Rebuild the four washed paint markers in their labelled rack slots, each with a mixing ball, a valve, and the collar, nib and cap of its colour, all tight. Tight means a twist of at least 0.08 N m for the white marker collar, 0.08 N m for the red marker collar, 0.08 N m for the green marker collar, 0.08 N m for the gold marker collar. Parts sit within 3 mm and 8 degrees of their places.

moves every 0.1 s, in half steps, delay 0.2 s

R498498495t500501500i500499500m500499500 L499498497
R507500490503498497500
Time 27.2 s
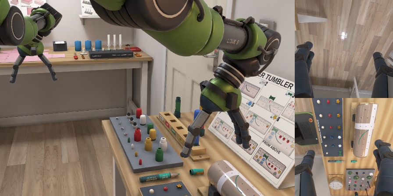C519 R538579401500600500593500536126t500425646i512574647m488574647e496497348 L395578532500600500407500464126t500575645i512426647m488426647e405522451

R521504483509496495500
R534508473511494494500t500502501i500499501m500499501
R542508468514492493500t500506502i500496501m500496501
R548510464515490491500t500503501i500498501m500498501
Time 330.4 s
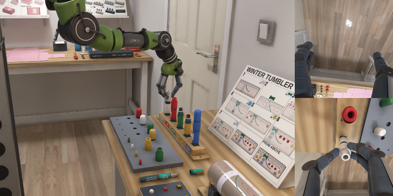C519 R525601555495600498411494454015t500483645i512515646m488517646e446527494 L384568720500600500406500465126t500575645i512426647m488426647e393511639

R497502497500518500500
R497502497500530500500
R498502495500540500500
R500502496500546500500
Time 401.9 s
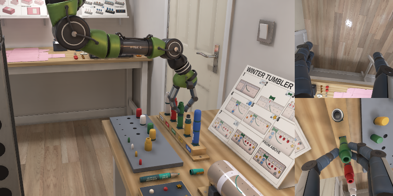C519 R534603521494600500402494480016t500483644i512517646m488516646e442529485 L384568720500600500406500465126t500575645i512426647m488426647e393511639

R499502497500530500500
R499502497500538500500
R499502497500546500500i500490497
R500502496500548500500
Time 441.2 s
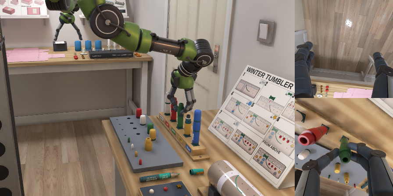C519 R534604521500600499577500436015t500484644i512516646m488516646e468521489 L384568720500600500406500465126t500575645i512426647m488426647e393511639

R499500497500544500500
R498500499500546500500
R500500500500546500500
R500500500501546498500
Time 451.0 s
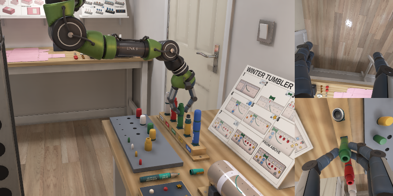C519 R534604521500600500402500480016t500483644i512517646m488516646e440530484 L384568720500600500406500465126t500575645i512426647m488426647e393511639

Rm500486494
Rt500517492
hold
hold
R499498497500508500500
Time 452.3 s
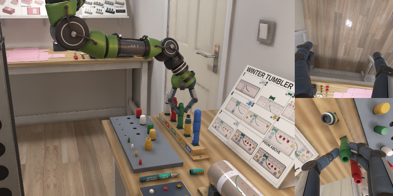C519 R535604521500600500401500511015t500484644i512517646m488515646e441529486 L384568720500600500406500465126t500575645i512426647m488426647e393511639

R499500497500546500500
R500500496498544499500
R500500496498544499500
R500498496498544499500
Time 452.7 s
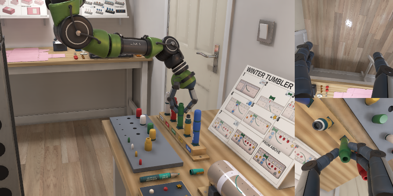C519 R535604521500600501407500537015t500484644i512517646m488515646e444529487 L384568720500600500406500465126t500575645i512426647m488426647e393511639

R500498496500546500500
R500498496500546500500
R500498496500546500500
R499500497500544500500
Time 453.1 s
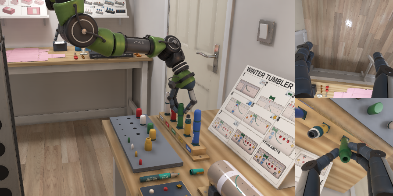C519 R535604521500600500421500561015t500484644i512517646m488515646e447528490 L384568720500600500406500465126t500575645i512426647m488426647e393511639

R497500497500544500500
R497500497500546500500
R497500497500546500500
R499500497500546500500
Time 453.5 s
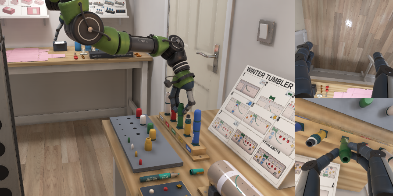C519 R535604521500600500440500580015t500484644i512516646m488516646e451527492 L384568720500600500406500465126t500575645i512426647m488426647e393511639

R499498497500544500500
R499498497500538500500
R501498498500530500500t500516494m500483494
R501498498500518500500
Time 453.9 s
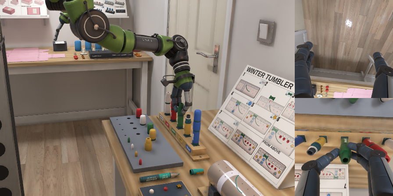C519 R534604521500600500463500593015t500484644i512515645m488517646e455525495 L384568720500600500406500465126t500575645i512426647m488426647e393511639

hold
R501500498500504500500
hold
hold
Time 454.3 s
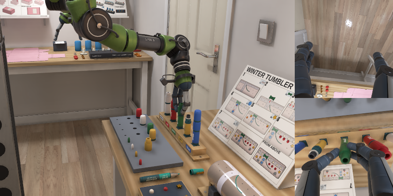C519 R534604521500600500472500596015t500484644i512515645m488517646e457524496 L384568720500600500406500465126t500575645i512426647m488426647e393511639

hold
R501500498500512500500
R501500498500522500500
R501500498500528500500
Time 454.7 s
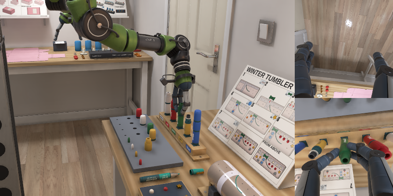C519 R534604521500600500473500596015t500484644i512514645m488517646e457524496 L384568720500600500406500465126t500575645i512426647m488426647e393511639

R501500498500530500500
R501500498500532500500
R501500498500530500500t500517493i500492497m500481492
R499500497500522500500
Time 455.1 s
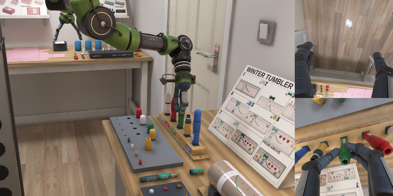C519 R534604521500600500489500599014t500484644i512512644m488518647e460523497 L384568720500600500406500465126t500575645i512426647m488426647e393511639

hold
hold
hold
Rt500513495i500495498m500484494
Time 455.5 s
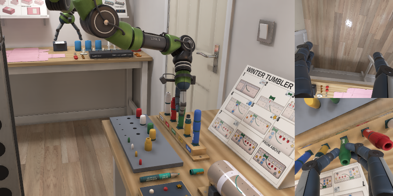C519 R534604521500600500500500600014t500484644i512511644m488518647e462522498 L384568720500600500406500465126t500575645i512426647m488426647e393511639

Rt500504498i500498499m500494498
Rt500499500i500501500m500501500
Rt500498500i500502500m500502500
Rt500497500i500504500m500503500
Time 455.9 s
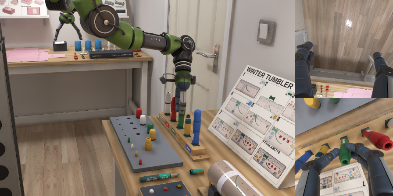C519 R534604521500600500500500600015t500483644i512511644m488519647e462522498 L384568720500600500406500465126t500575645i512426647m488426647e393511639

Rt500496500i500505500m500504500
Rt500492501i500512502m500506500
Ri500514502
Ri500510502m500503500
Ri500504501
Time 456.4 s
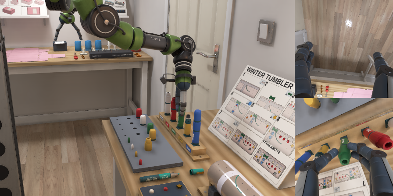C519 R535605521500600500501500600025t500478644i512517645m488523647e462522498 L384568720500600500406500465126t500575645i512426647m488426647e393511639

hold
hold
hold
R499492497
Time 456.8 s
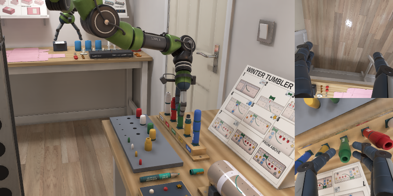C519 R534605521500600500501500600036t500473645i512526647m488526647e462522498 L384568720500600500406500465126t500575645i512426647m488426647e393511639

R499484497
R499476497
R499472497
R497468497500496500500
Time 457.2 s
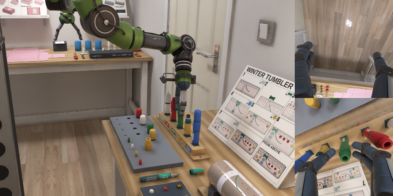C519 R534604521500600500501500600036t500473645i512526647m488526647e462522498 L384568720500600500406500465126t500575645i512426647m488426647e393511639

R496464494502490501500
R490464487502480501500
R483466478502470501500
R476474470502464501500
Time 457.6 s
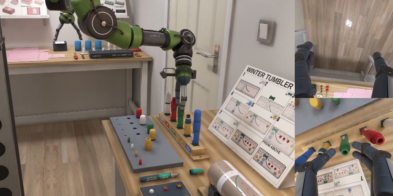C519 R534598521500600500498500600036t500473645i512526647m488526647e460523497 L384568720500600500406500465126t500575645i512426647m488426647e393511639

R471482461504460502500i500499500m500499500
R466490457504458502500t500504499i500497499m500496499
R465496455503456503500t500502500i500498500m500498500
R465502455502454501500t500504499i500496499m500496499
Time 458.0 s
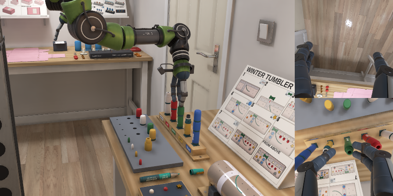C519 R531593516499600501479499598035t500473645i512526647m488526647e452526492 L384568720500600500406500465126t500575645i512426647m488426647e393511639

R466508453504454502500t500501500i500498500m500499500
R468514452504454502500t500503499i500497499m500497499
R474518450504454502500t500501501i500499501m500499501
R476522450502454501500t500503499i500497499m500497499
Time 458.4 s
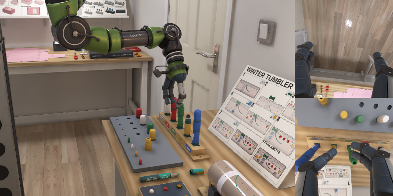C519 R525594509497600503453496588029t500477645i512523646m488523646e441529485 L384568720500600500406500465126t500575645i512426647m488426647e393511639

R479526452502454501500t500501501i500498501m500498501
R478526454504456502500t500503499i500497499m500497499
R480526455504456502500t500507498i500495499m500494499
R481526459504458500500t500501500i500499500m500499500
